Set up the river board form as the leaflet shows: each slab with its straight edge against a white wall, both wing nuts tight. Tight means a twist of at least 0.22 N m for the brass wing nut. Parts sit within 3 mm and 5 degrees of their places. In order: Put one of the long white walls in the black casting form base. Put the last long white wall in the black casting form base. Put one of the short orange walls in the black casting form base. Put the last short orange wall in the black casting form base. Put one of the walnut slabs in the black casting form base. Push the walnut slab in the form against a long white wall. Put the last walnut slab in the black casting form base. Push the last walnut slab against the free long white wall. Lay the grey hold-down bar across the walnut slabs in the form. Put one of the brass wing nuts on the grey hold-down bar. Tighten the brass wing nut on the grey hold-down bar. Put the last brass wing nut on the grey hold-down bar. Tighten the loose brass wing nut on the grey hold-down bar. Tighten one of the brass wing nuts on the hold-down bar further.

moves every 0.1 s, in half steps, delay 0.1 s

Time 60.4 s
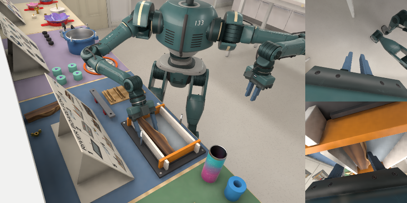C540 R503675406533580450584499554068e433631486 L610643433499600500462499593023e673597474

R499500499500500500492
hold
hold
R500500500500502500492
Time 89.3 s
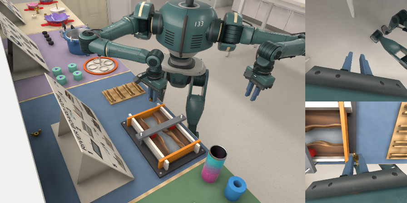C540 R512660443501600502429499571016e443605468 L610643433500600500462499592023e672598474

R574470429
R575470428497504500500
R569472432497506500500
R559476440
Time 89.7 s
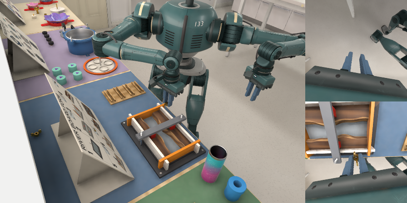C540 R527654428500600501432499573016e461601457 L610643433500600500462500592023e672598474

R542488457499502499500
R524502476499502499500
R509508487
hold
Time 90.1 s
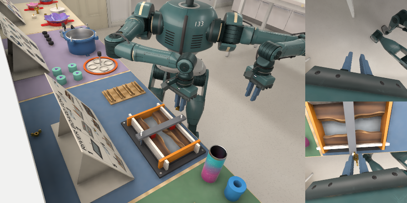C540 R535652420500600500434500575016e468601455 L610643433500600500462499593023e672598474

R501502499
hold
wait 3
R510508501
R519516503
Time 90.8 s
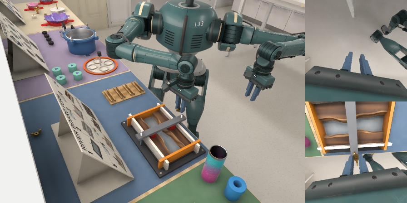C540 R536653420500600500434500575016e469601455 L610643433499600500462499592023e673598474

R517520502
R511518499
R506512500
hold
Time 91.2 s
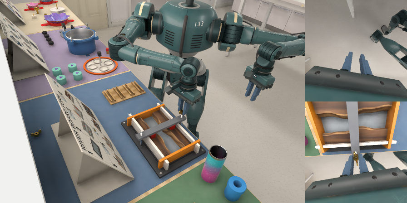C540 R539657420500600500434500575016e471603454 L610643433499600500462499592023e673598474

hold
R500500500
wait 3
R503500500
R503504500
R500508500
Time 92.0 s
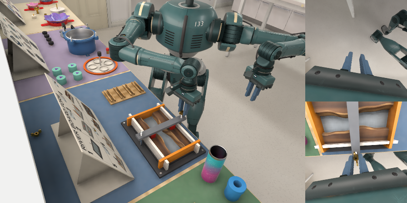C540 R539657420500600500434500575016e472603454 L610643433499600500462499592023e673598474

R500512500
R500514500
R500500500
hold
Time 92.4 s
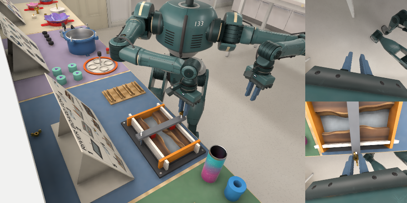C540 R539657420500600500434501575016e472603454 L610643433499600500462500593023e673598474

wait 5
R500502500
R500504500
R500506500
hold
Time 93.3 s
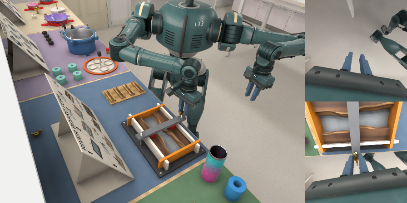C540 R539657420500600500434500575016e472603454 L610643433499600500462499593023e672598474

hold
R500504500
R499504499
R499504501
hold
R501504501
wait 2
R501504499
hold
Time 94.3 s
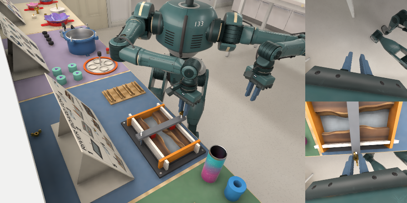C540 R539657420500600500434500575016e472603454 L610643433499600500462499593023e673598474

hold
R500504497
R497504497
hold
R496506502
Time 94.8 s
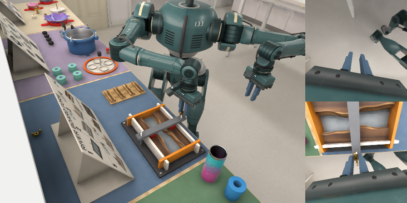C540 R539657420501600500434500575016e472603454 L610643433499600500462499592023e673598474

hold
R496504504
hold
R499504504
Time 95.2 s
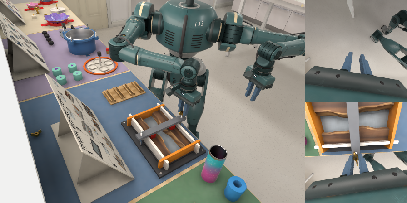C540 R539658420501600500434501575016e471603454 L610643433499600500462499593023e673598474

R500504503
R501506501
hold
hold
hold
